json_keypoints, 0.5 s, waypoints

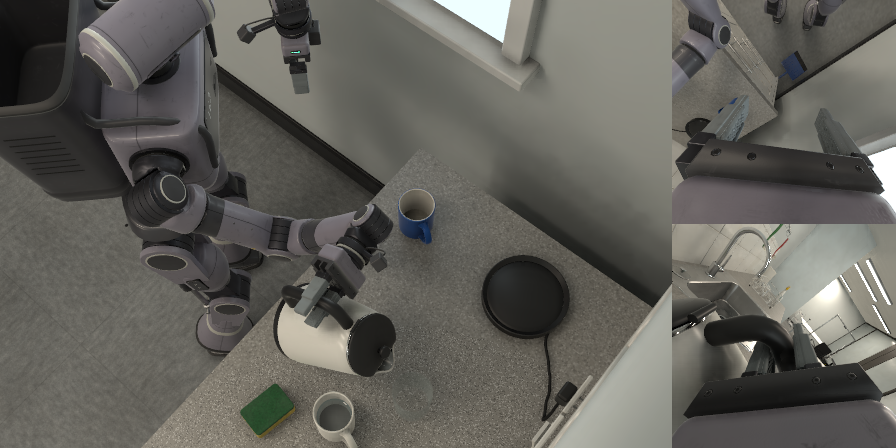R 323 -509 291, -62 -79 0, -40 31 86, 27. L 341 -32 373, 0 0 -100, 0 100 0, 94. Camera 423 -1045 1756, -2 43 -90, 100 -7 -6
{"right": {"points": [397.1, -414.9, 291.3, 332.7, -516.9, 270.6, 313.6, -502.0, 311.5]}, "left": {"points": [341.0, -32.4, 493.2, 340.9, 24.7, 373.2, 341.0, -89.3, 373.2]}}

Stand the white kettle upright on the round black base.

{"right": {"points": [465.8, -366.1, 280.5, 445.4, -484.6, 273.6, 429.2, -480.8, 285.0]}, "left": {"points": [340.1, -31.6, 493.2, 340.1, 25.3, 373.2, 340.2, -88.7, 373.3]}}
